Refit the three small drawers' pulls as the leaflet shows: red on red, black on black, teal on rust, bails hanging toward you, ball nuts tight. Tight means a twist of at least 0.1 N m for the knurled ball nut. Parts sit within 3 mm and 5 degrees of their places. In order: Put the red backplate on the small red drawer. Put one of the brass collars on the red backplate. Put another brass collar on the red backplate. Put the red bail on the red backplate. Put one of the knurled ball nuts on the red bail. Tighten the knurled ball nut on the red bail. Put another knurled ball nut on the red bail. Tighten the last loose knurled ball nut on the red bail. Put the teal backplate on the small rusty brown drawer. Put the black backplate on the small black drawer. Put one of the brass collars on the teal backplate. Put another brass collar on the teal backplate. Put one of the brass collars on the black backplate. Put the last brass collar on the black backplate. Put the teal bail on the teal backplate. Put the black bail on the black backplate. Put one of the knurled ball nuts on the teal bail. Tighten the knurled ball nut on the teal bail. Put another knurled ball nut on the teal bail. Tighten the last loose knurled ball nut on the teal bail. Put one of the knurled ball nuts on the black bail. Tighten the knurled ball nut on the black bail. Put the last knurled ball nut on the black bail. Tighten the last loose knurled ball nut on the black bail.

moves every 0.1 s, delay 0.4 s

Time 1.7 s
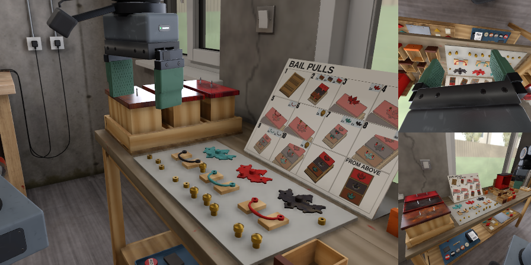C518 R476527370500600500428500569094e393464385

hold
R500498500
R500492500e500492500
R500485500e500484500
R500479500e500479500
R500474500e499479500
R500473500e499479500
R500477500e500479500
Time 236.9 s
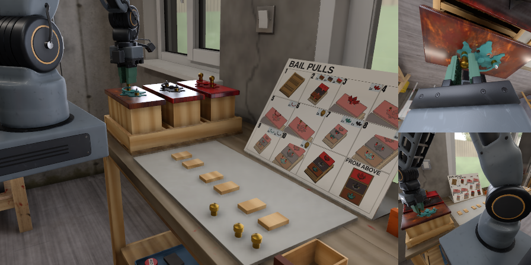C518 R440549526500600500586500448017e418442468

R500500500500525500500
R500499500500550500500
R500499500500561500500
R500499500500562500500
R500499500500562500500
R500499501500563500500
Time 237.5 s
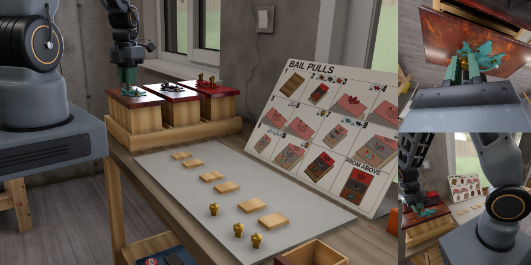C518 R440549526500600500579500438017e418442468

R500500501500563500500
R500500501500562500500
R500500500500562500500
R500500500500563500500
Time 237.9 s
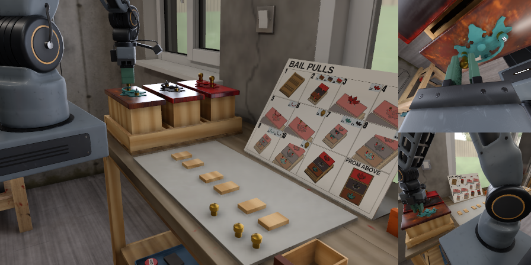C518 R440549526500600500513500401017e418442467

R500500501500562500500
R500500501500563500500
R500500501500562500500
R500500501500562500500
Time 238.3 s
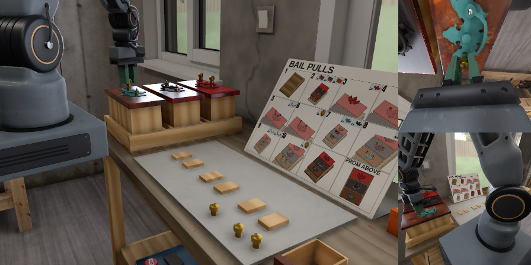C518 R440549526500600500422500437017e418442468

R500500500500562500500
R500500500500562500500
R500500500500562500500
R500500500500563500500
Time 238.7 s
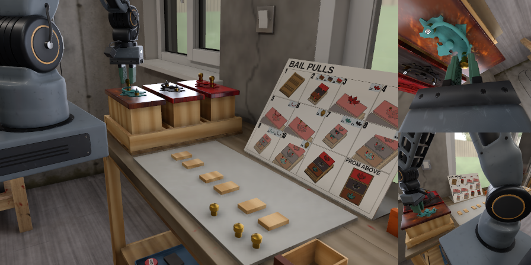C518 R440549526500600500402500521017e418442468

R500500500500562500500
R500500500500562500500
R500500500500563500500
R500500499500562500515
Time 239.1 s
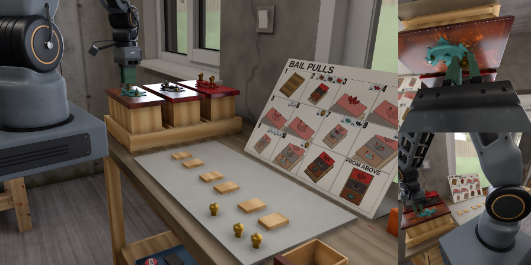C518 R440549527500600500456500590017e418442468

R500500499500562500512
R500500500500554500500
R500500500500512500500
R500501500500467500500
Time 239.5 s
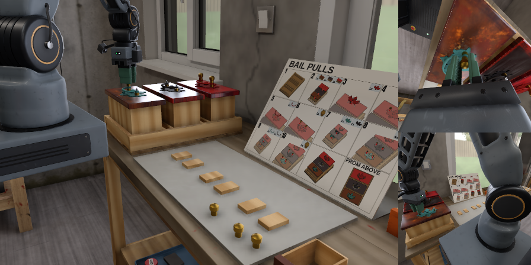C518 R440549527500600500542500591017e418442468

R500501500500443500500
R500500500500438500500
R500499500500437500500
R500499500500437500500
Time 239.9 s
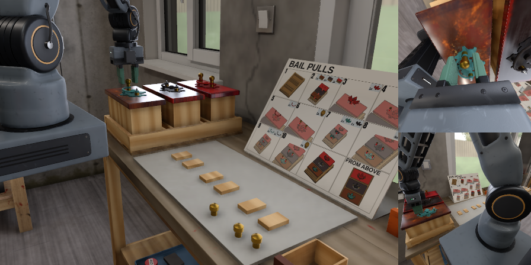C518 R440549527500600500587500549032e418442468

R500500500500438500500
R501500500500438500500
R500500500500437500500
R500500500500438500500
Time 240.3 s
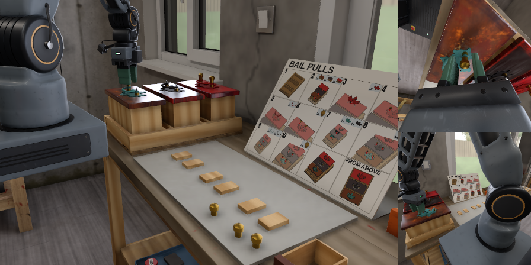C518 R440549527500600500521500598029e418442468

R500500500500438500500
R500500500500438500500
R500500500500438500500
R500500500500438500500
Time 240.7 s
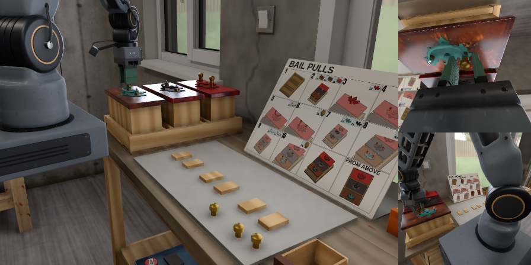C518 R440549527500600500445500584029e418442468

R500500500500438500500
R500500500500437500500
R500500499500437500500
R500500499500438500500
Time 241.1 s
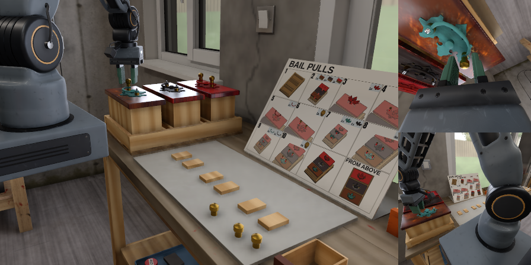C518 R440549527500600500400500509029e418442468

R500500500500439500500
R500500500500438500500
R500500500500438500500
R500499500500437500471
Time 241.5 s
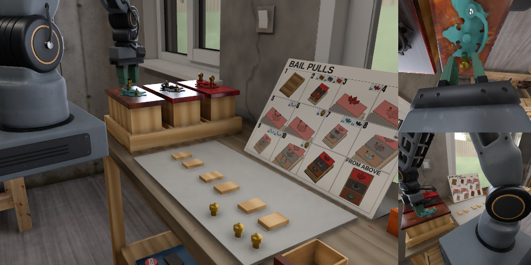C518 R440549526500600500440500420029e418442468

R501499500500437500500
R501500500500443500500
R500501500500462500500
hold
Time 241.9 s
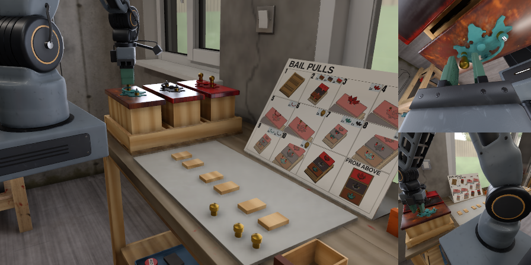C518 R440549526500600500524500403029e418442468

R500500500
hold
hold
hold
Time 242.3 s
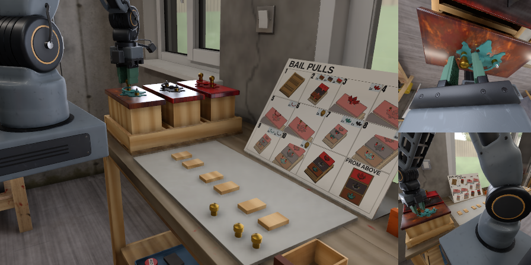C518 R440549527500600500584500446029e418442468

hold
R500499500500525500500
R500499500500550500500
R500499500501561500500
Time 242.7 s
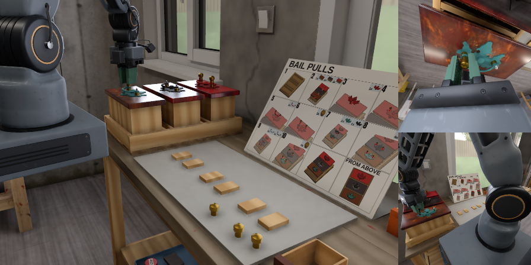C518 R440549527500600500585500448018e418442468

R500499500500561500500
R500499500500562500500
R500499500500563500500
R500499500500562500500
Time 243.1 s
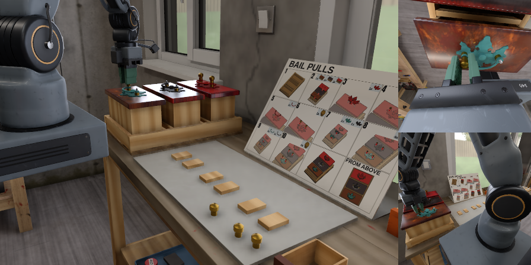C518 R440549527500600500563500422017e418442468

R500499500500561500500
R500499500500561500500
R500499500500562500500
R500499500500563500500
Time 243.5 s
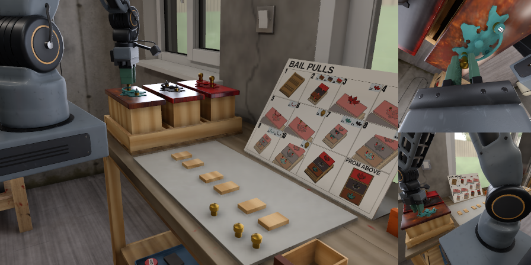C518 R440549527500600500478500402017e418442468

R500499500500562500500
R500499500500563500500
R500499500500562500500
R500499500500562500500
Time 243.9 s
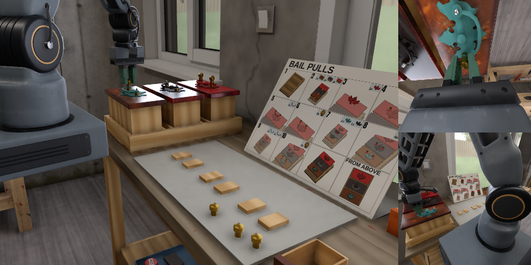C518 R440549527500600500416500446017e418442468

R500499500500562500500
R500499500500562500500
R500499500500563500500
R500499500500562500500
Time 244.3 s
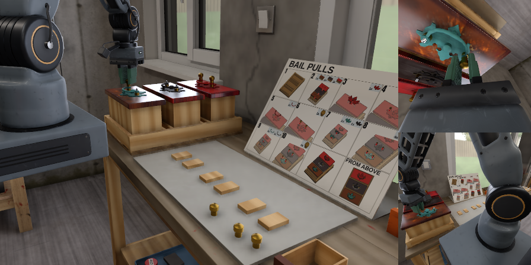C518 R440549527500600500410500543017e418442468

R500499500500562500500
R500499500500562500500
R500499500500562500515
R500499500500563500512
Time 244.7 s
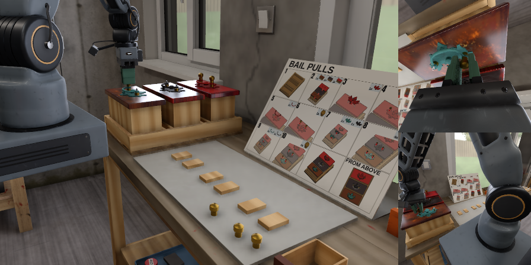C518 R440549527500600500477500597017e418442468

R500499500500554500500
R500499500500512500500
R500499500500467500500
R500500500500443500500
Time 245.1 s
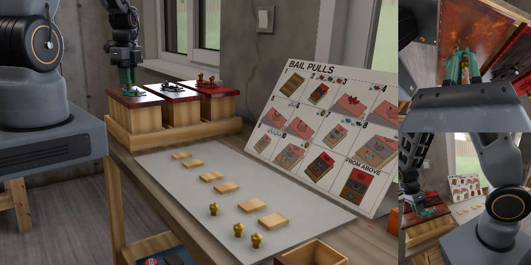C518 R440549527500600500562500578017e418442468

R499500500500438500500
R500500500500437500500
R500500499500437500500
R500500500500438500500
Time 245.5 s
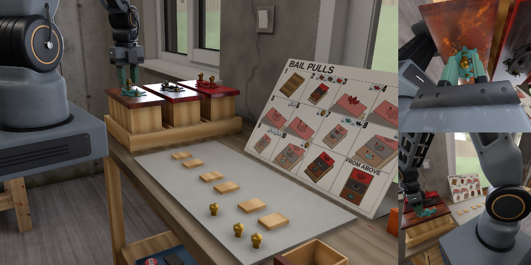C518 R440549527500600500577500563029e418442468

R500500500500438500500
R501500500500438500500
R501500499500438500500
R500500499500437500500
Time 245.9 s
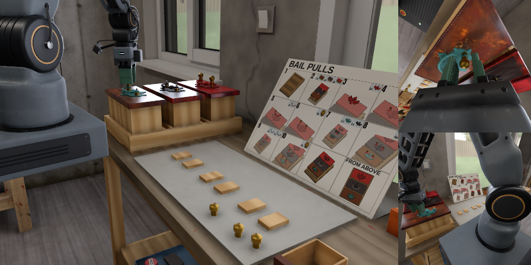C518 R440549527500600500510500600029e418442468

R500500500500438500500
R500500500500438500500
R500500500500438500500
R500500499500438500500
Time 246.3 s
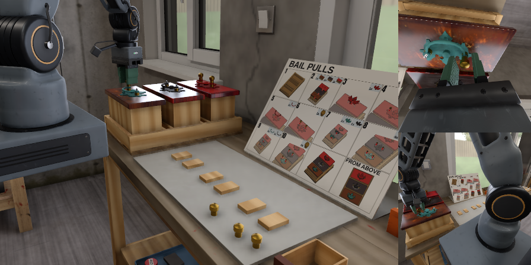C518 R440549527500600500421500561029e418442468

R500499500500437500500
R500500500500438500500
R500500500501437500500
R500500500501438500500
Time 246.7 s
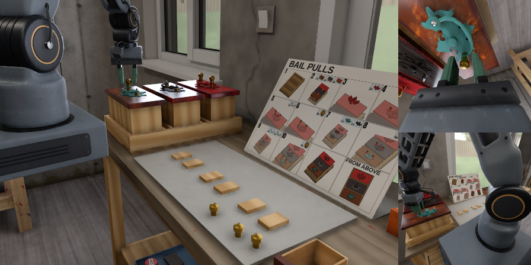C518 R440549526499600500401500487029e418442468

R500500500500438500500
R500500500500438499500
R500500500500437500471
R500499500500438500500
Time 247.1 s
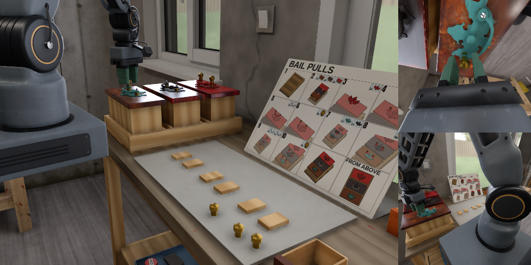C518 R440549526499600500458500409029e418442468

R500500500500442500500
R500500500501462500500
R500500500
R500500500500498500500
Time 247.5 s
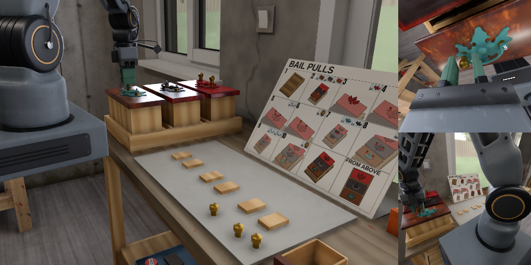C518 R440549526500600500545500411029e418442468

hold
hold
hold
R500500500500525500500
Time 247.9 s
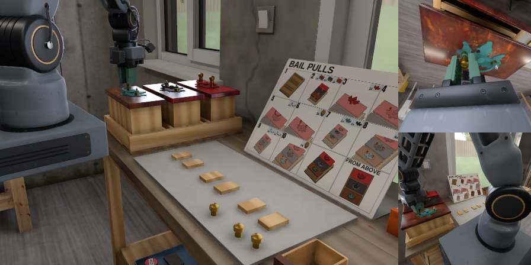C518 R440549526500600500586500448018e418442468

R499500500500550500500
R500500500500561500500
R500500500500562500500
R500500500500563500500
R500500500500563500500
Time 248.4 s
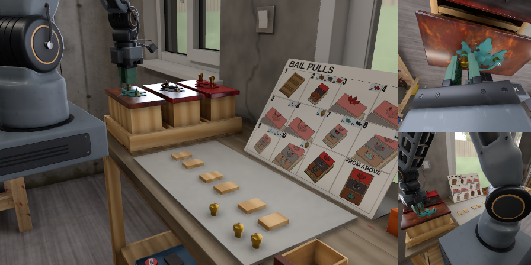C518 R440549526500600500571500430017e418442468

R500500500500562500500
R500500500500562500500
R500500500500562500500
R500500500500562500500
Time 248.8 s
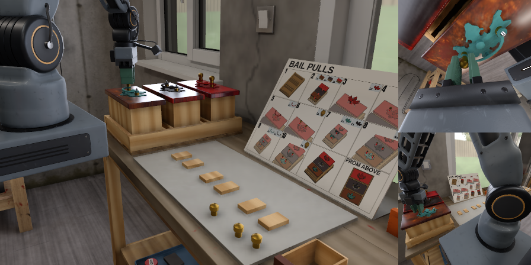C518 R440549527500600500489500401017e418442468

R500500499500562500500
R500500499500562500500
R500500499500562500500
R500500500500562500500
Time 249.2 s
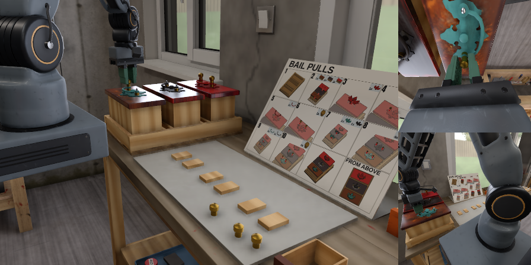C518 R440549527500600500416500446017e418442468

R500500500500562500500
R499500500500562500500
R499500500500563500500
R499500500500563500500
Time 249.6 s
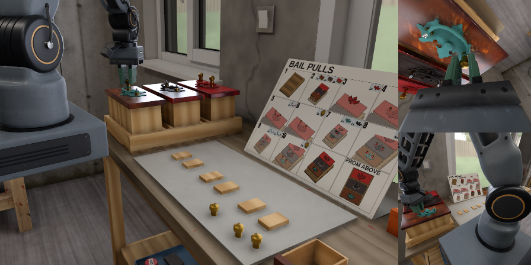C518 R440549527500600500405500533017e418442468

R500500500500562500500
R500500500500562500500
R500500500500563500500
R499500500500562500514
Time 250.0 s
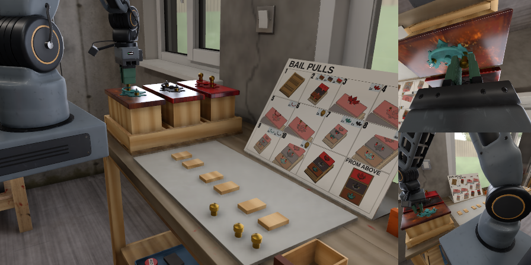C518 R440549527500600500467500594017e418442468

R499500500500562500512
R499501500500554500500
R500500500500512500500
R500500500500467500500
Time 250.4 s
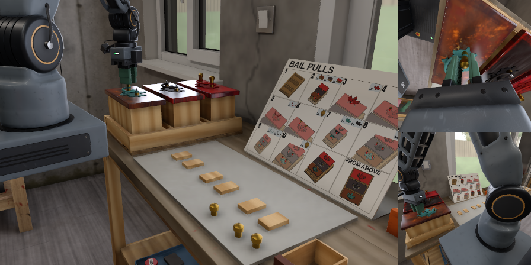C518 R440549527500600500553500585017e418442468

R500499500501443500500
R500500500501438500500
R500500500500438500500
R500500500500437500500
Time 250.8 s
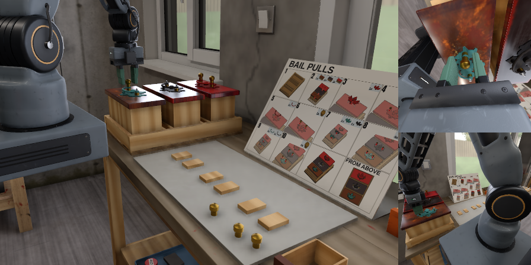C518 R440549527500600500583500555030e418442468

R500499500500437500500
R501499500500438500500
R501500500500437500500
R500501500500437500500
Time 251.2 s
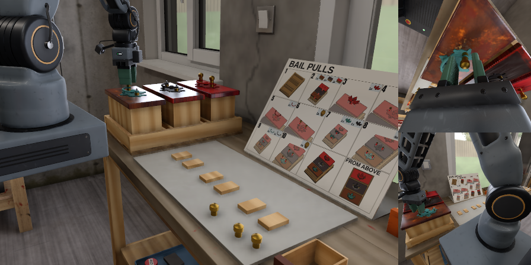C518 R439549527500600500510500599029e418442468

R500500500500438500500
R500500500500438500500
R500500500500437500500
R499500499500437500500
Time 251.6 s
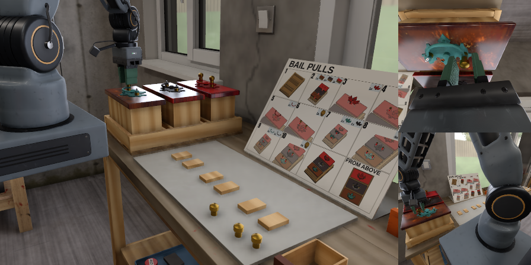C518 R440549527500600500428500569029e418442468

R499500499500438500500
R500500500501439500500
R501500500501438500500
R500500500500437500500
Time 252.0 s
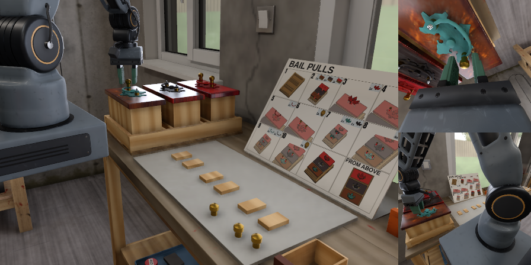C518 R440549527499600500400499498029e418442468

R500500500500438499500
R500500500500438500500
R500499500500437500500
R500499500500437500471
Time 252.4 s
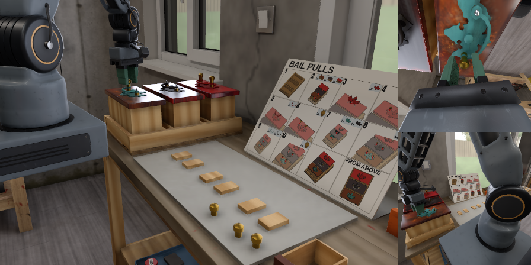C518 R439549526499600500439500421029e418442468

R500500500501438500500
R500500500500442500500
R500500499500464500500
R500500500500485500500
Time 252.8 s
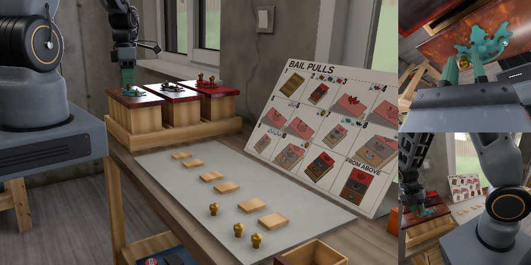C518 R439549526500600500525500403029e418442468

hold
hold
hold
hold
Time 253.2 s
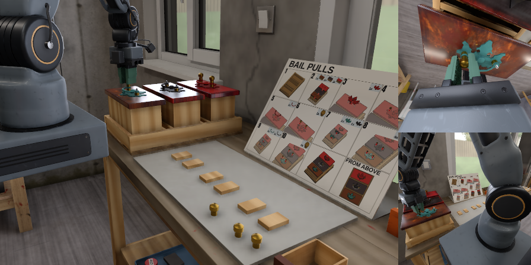C518 R439549526500600500584500446018e418442468

R500500500500523500500
R500500500500546500500
R501500500500557500500
R501500500500558500500
R501500500500558500500
R500500500500557500500
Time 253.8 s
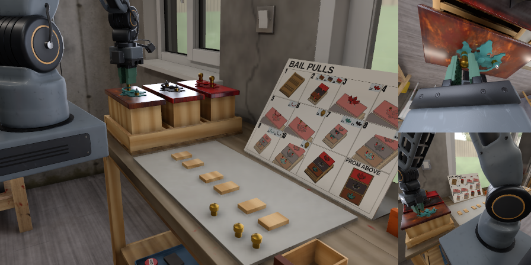C518 R439549526500600500584500446017e418442468

R500500500500558500500
R500500500500558500500
R500500499500557500500
R500500499500557500500
